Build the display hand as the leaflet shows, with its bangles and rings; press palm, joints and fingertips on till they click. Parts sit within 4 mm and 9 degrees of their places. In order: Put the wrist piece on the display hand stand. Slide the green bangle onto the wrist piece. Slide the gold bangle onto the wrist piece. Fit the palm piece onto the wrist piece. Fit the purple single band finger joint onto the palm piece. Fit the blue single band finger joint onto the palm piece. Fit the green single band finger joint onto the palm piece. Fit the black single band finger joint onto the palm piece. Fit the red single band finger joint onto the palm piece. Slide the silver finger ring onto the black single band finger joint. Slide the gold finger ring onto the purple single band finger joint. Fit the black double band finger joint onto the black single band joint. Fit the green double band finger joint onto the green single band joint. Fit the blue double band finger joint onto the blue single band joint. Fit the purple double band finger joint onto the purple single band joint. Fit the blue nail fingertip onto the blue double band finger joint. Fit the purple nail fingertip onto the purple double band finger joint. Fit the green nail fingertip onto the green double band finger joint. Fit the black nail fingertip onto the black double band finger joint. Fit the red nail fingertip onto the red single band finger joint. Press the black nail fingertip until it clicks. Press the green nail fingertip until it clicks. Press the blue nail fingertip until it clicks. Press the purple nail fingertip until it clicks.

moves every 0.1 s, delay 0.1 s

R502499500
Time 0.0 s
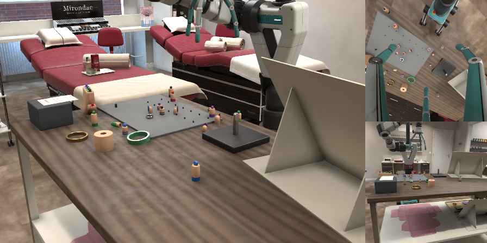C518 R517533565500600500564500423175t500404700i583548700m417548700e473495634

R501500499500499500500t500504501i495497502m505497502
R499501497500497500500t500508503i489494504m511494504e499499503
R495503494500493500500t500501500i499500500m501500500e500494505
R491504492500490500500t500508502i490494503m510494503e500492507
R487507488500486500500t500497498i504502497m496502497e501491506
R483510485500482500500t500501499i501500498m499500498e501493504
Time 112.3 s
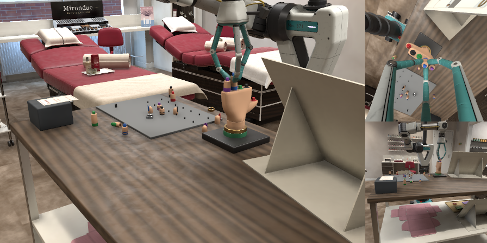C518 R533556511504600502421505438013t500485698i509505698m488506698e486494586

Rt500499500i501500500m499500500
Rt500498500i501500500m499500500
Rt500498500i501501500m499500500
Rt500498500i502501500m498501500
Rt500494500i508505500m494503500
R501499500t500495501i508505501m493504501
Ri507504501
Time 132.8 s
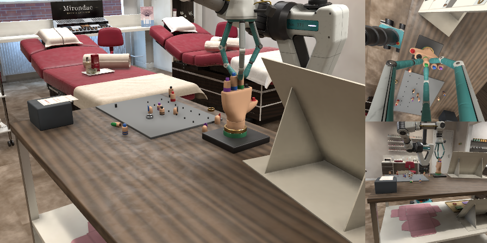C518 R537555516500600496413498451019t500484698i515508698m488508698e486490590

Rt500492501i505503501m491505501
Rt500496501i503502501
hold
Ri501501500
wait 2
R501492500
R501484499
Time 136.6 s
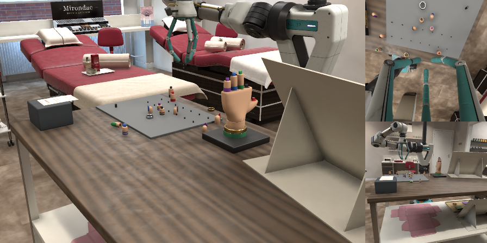C518 R498559604500600500474500597033t500477700i520512699m480512700e502520687

R485511541500523500500
R485512540500523500500
R484513539501524500500
R485517537501524500500e534516524
R487523534501523500500e537509524
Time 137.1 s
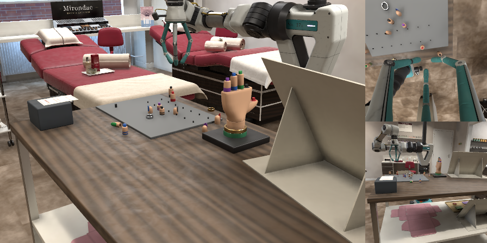C518 R490565622501600500511500599034t500477700i520511699m480512700e515532699

R490527530500523500500e538504523
R493530523500521501500e534500519
R494531515500518501500
R497530509500512501500
R500530505500507500500
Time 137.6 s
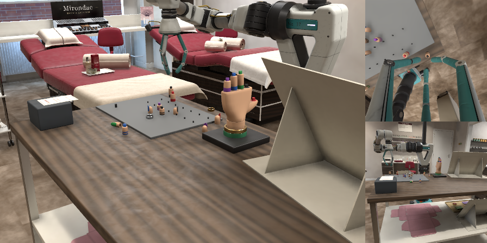C518 R485578633501600500542500591034t500477700i520511699m480512700e528532706

R500529502e514495506
R501528501
R501523500500500501500
R501519500
R501514500
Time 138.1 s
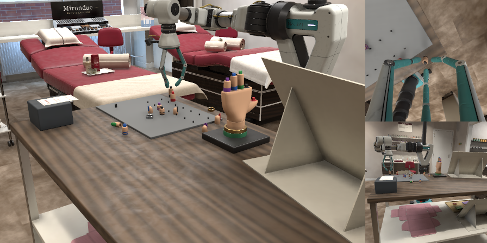C518 R484591634501600500546500589034t500477700i520511699m480512700e532531708

R501509500
R501505500
hold
hold
hold
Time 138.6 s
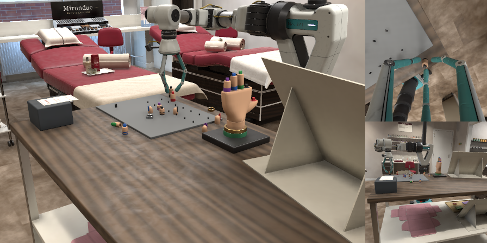C518 R484595634501600500546500589034t500477700i520511699m480512700e532531709

R502498499
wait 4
R502499498t500503500i498499500m502499500
R503499497t500504499i496497499m505497499
Rt500502500i499499500m502499500
Rt500502499i498499499m503499499
Rt500508498i492496498m509495497
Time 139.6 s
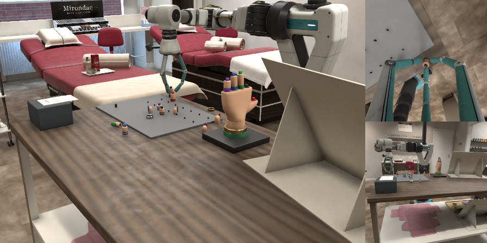C518 R485595633501600500545500589027t500480699i517510699m483510699e532531708

Rt500501500i499500500m502499500
Rt500505499i494496498m507496498
Rt500509497i488493496m512493496
Rt500514496i483490494m516490494
Rt500512496
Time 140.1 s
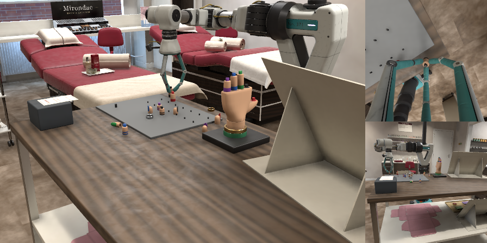C518 R485595633501600500545500589015t500485698i512507697m489506698e532531708

Rm515492494
hold
hold
hold
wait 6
R502495499
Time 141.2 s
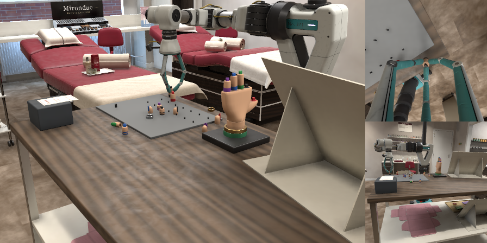C518 R485595633501600500546500589014t500486698i511507698m489506698e532531708

R502490499
R502481500
R501474501
R501467500e495503498
R501464499500499500500
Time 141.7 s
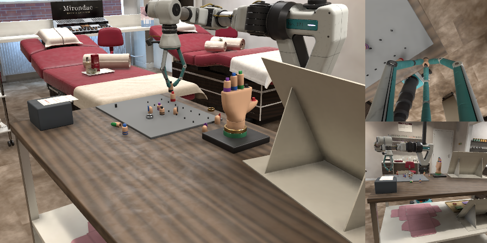C518 R485587633500600499546500589014t500486698i511507698m489506698e531530708

R501469499501497500500
R502477499501494500500e496494498
R502479500501490500500
R502475499500486500500e498489499
R502468498500482500500e495485497
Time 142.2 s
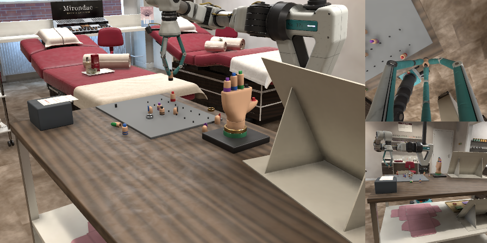C518 R485575633500600500535500594014t500486698i511507698m489506698e528529706

R503465496500479500500e494482497
R503464494500477500500e491483495
R503464491500477500500e489485494
R506465489500477500500e487486492
R508467487500478499500e485489491
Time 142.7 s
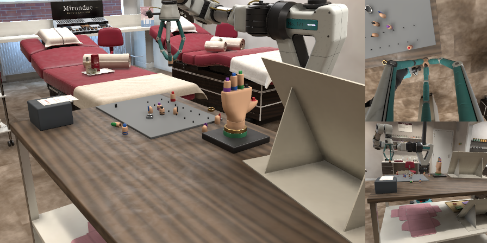C518 R486560631500600500502500600014t500486698i511507698m489506698e523521704

R509470484500479500500e484490490
R511473483500479500500e485488489
R512477481500481500500e487486490
R511481480500482500500e488485489
R510484479500484500500e489485490
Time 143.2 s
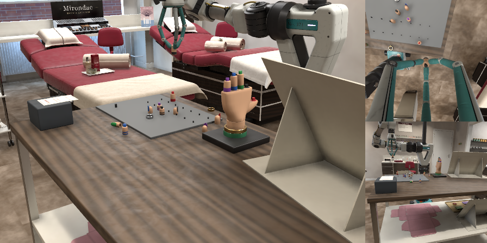C518 R490549623500600500471500596014t500486698i511507698m489506698e514517698

R511487480500485500500e491487491
R511489481500486500500e493487492
R510491482500487500500e498481495
R510490480500487500500e507466498
R514490475500484500500e514451497
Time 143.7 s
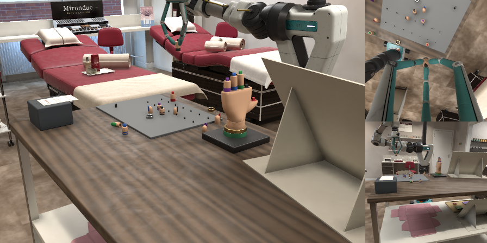C518 R494545616500600501451499587014t500486698i511507698m489506698e512507694

R517492469500481500500
R517494466499478500500
R517495466499477499500t500510497i485490493m516492493
R517496467499477499500
R518495467499478499500
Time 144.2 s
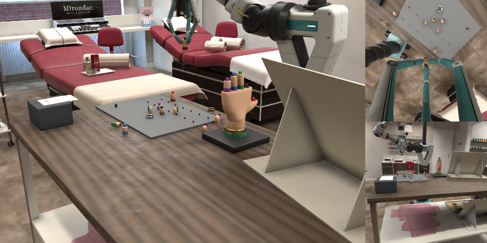C518 R501542602500600502425499566014t500486698i512506698m490506698e515484687

R518495467499478500500
R518495467499478500500
R518496466499477500500
R517497469499479500500
R511498480499487500500
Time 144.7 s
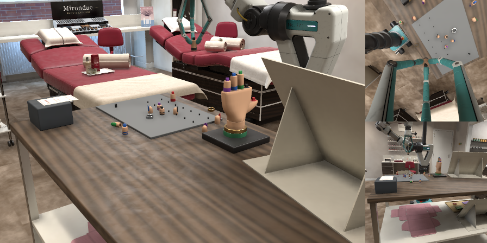C518 R509541587500600502407499537014t500486698i512506698m490506697e514471675

R506498492
hold
hold
R501499500499500500500
R502499499i484492493m515492494
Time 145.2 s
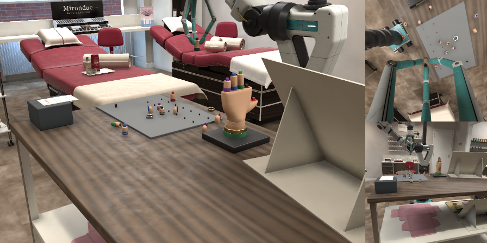C518 R510541585500600501405500532014t500486698i512506698m490506697e514470674

R503498496500497500500
R508497487500490500500
R512496477500483500500
R516496470500479500500
R518496467500478500500
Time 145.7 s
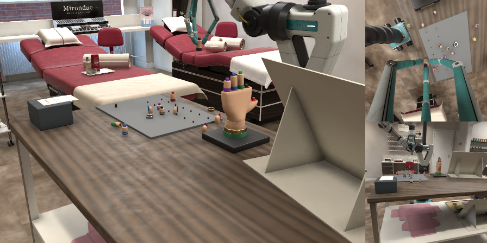C518 R513540579500600501401500516014t500486698i511507697m490506698e513465667

R518497467500478500500
R517497467499477500500
R516496467499477500500
R516495467499477500500
R517496467500478500500
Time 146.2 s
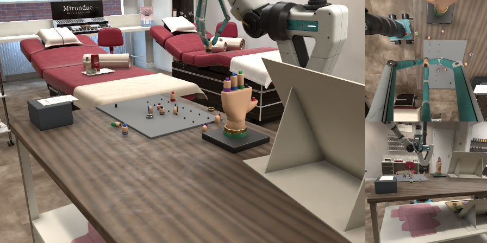C518 R520539564499600501402500481014t500486698i511507697m490506698e511458652

R518496466500478500500e487497467
R518496467499478500500e483501467
R517496467499477499500e482504467
R517497468499477499500e482507466
R518497469500478500500e485508466
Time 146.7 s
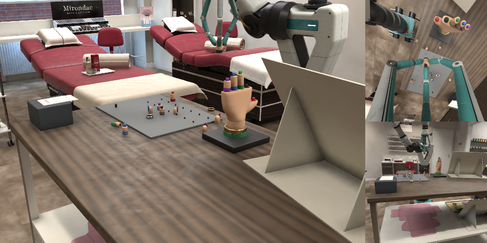C518 R527537550500600500415500448014t500486698i511507697m490506698e506456635

R516497472500480500500
R513496476499483500500e490506474
R511496482499488500500e485512479
R509498486500492500500e475524478
R508499485500496500500e461545469
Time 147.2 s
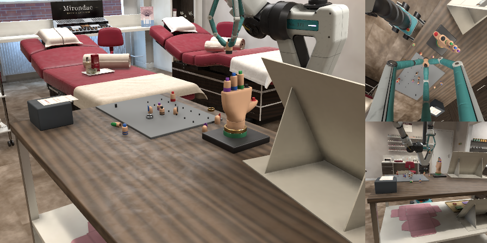C518 R533536540499600500430500429014t500486698i511507697m490506698e500460622

R505498487499499500500e462548471
hold
R501497498
hold
hold
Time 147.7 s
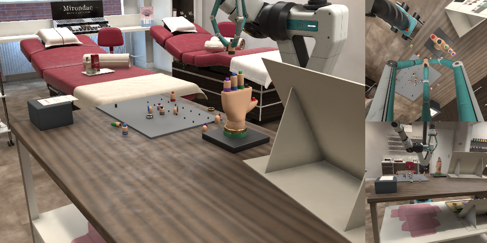C518 R533536536499600499430499428014t500486698i511507697m490506698e491472614

hold
hold
hold
Ri485490494
hold
R501500503
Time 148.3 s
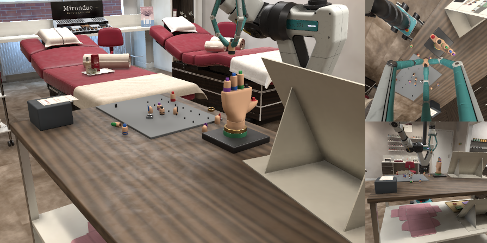C518 R533536536499600499430499428014t500486698i511506697m490506698e491472614

R499502506
R496504512
R492505518501500500500
R488506526e490516528
R485508532501499499500
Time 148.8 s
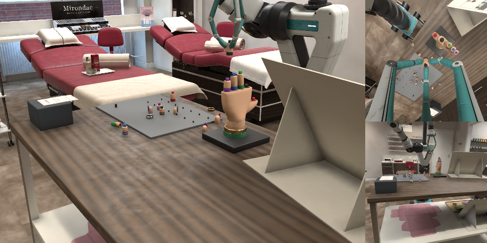C518 R531538541499600500430499428014t500486698i512506698m490506698e489474620

R482510539
R480512544501499500500
R481511543
R483510538502499500500i484491493e497524542
R486507531
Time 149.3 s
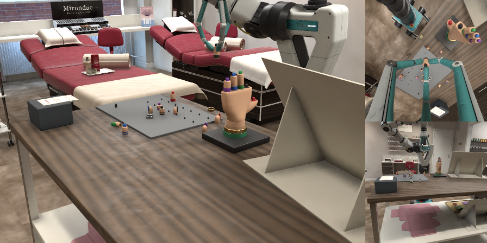C518 R522543559500600500431500428014t500486698i512506698m490506698e486484640

R489505524
R493503517
R496502511
hold
R500500502e502501507
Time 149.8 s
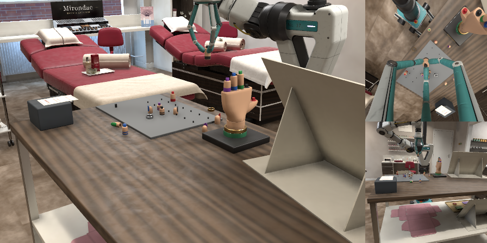C518 R517545568501600501431501427014t500486698i511506697m490506698e487488648

hold
hold
hold
hold
R501498500
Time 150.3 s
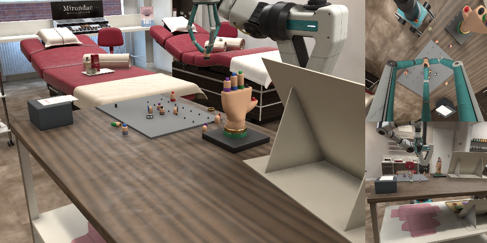C518 R517545568501600502431502427014t500486698i511506697m490506698e487488649

R500498502500501500500
R497497504499503499500e503503513
R494496507499505499500
R491495510498506498500e508503524
R489494513498507498500e511505527
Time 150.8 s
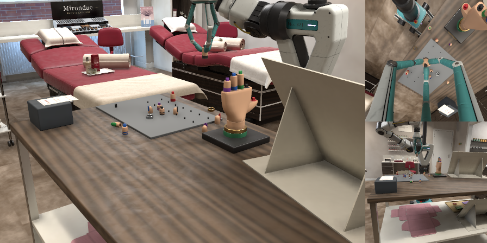C518 R515544571502600501428502431014t500486698i511506697m490506698e488488653

R487493516498509497500e513506531
R486493518498510497500e514508532
R485492520497511497500e515508534
R485493521497511497500e516511535
R486493522496512497500e516513535
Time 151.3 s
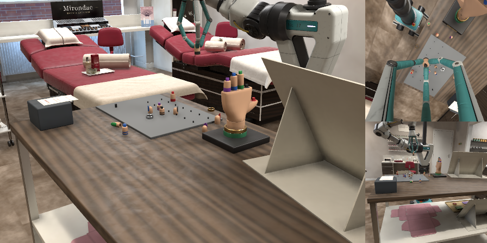C518 R508542578507600496418503442014t500486698i511506697m490506698e495490667

R487495523496512497500e516516533
R488495522496512497500e516518532
R490497522496512497500e516520530
R490498520496511497500e515523528
R492499519495511497500e514525526
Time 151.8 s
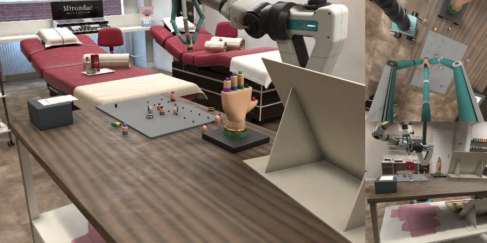C518 R502540588511599487409505458014t500486698i511506697m490506698e501497681

R494501517495509497500e512527523
R496502514495508497500e509528520
R497504510495507497500e506530516
R498504507495506498500e504531513
R499505504495504498500e502531510
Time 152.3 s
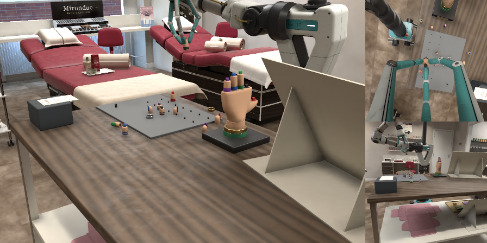C518 R499542593514596477405506470014t500486698i511506697m490506698e505508689

R500505501495503498500e501529507
R501505497495502498500
R503504495495501498500
R504504493495500498500
R504503492496499498500
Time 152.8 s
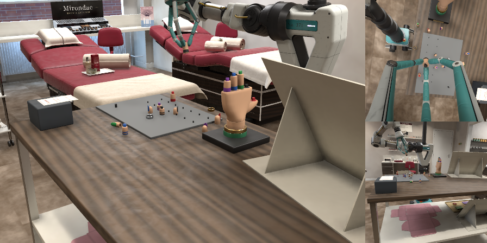C518 R499544592516594469404507472014t500486698i511506697m490506698e505518690

R504503491496498498500i483492493m515491494
R505502491496498498500
R505501492497498498500
R504500492497498499500
R503499493
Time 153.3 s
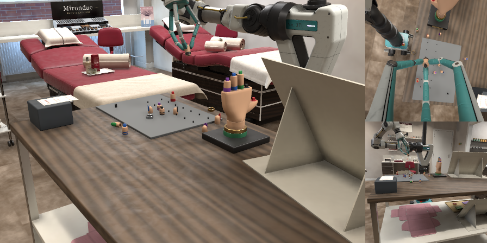C518 R501546588520591465405509469013t500486698i511507697m489506698e504521690

R503499493498498500500e498507500
R503499495e499506500
R503499497499499499500i485490493m516492494
hold
hold
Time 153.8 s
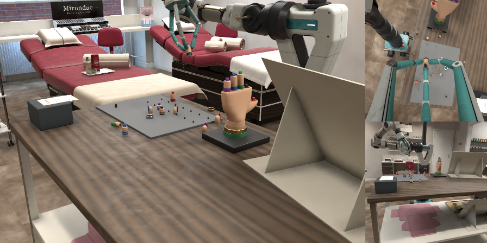C518 R502546587522590463406509467013t500486698i511506697m489506698e504520690

hold
Re500508501
Re484536486
hold
R501498497
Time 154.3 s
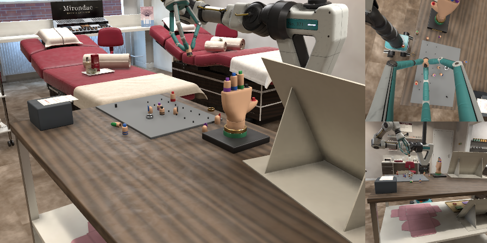C518 R502546587522590463406509467013t500486698i511506697m489506698e503525689

hold
hold
hold
R502498497
hold
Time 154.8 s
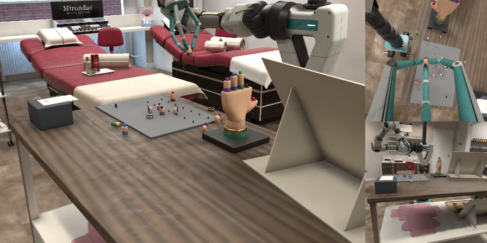C518 R502546587522590463406509467013t500486698i511506697m489506698e500530686

R502498496501499501500
R502497495
R503497493501499501500
R503498492501498501500
R505498491502497501500e489508487
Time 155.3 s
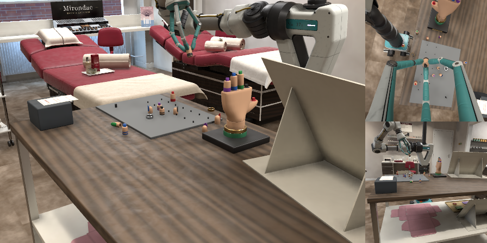C518 R502546585521591464407508465013t500486698i511506697m489506698e496533680

R506499488503496501500
R507499485503496502500e483507476
R509499482503495502500e482504473
R510498481504494503500e482499472
R512497478504492503500e482495469
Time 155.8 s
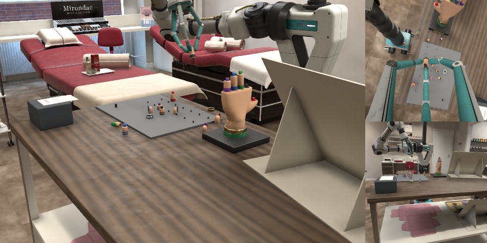C518 R505546579521593470409508459013t500486698i511506697m489506698e487537667

R514496476505491503500e482490468
R516495475505490503500e484485468
R518495474505489504500m516493494e485480468
R519494473505489505500e487475469
R520494473505488505500e489471470
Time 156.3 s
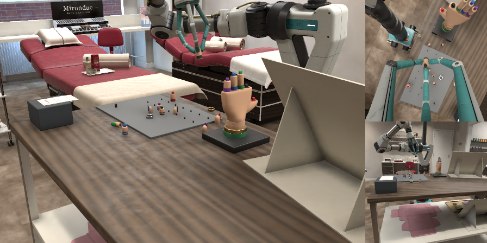C518 R511545569519596481416506446013t500486698i511506697m489506698e479529650

R521493475504488505500e493467472
R521494477504489505500e496465476
R520494479504490505500e498463479
R518495481504491505500e501461483
R516496484504491505500
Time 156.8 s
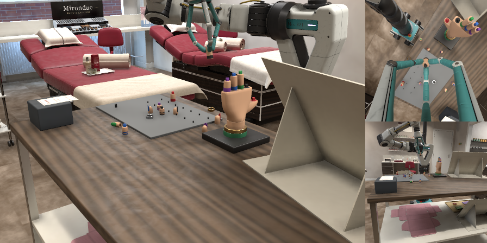C518 R519543560514599491426505433013t500486698i511506697m489506698e476512636

R514495487503493506500e507461492
R512497490503494505500e509461497
R507496493503496505500e512460502
R505497495503497504500e511468502
R503498497502499504500e511473504
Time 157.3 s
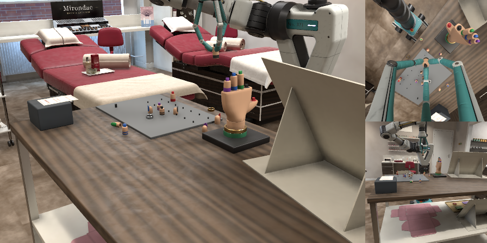C518 R523542556506600498432503427013t500486698i511506697m490506698e480495632

R501497498502499504500e510476505
R501497500e510479506
R500497500501500503500e509483506
R499497500501501502500e508485507
R499497501501501502500
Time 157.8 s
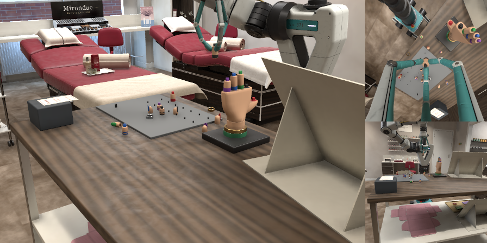C518 R522541555502600501432501426013t500486698i511506697m490506698e484485634

Rt499510497i485491494m516492493e504494504
R500499500501500501500
hold
hold
hold
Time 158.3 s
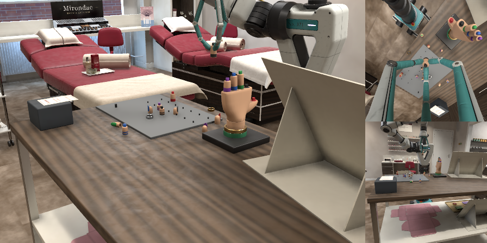C518 R522541556500600502432501427013t500486698i511506697m490506698e485483634

R504499497
R506498492
R510498485e502494488
R513498478
R518498470
R522497462
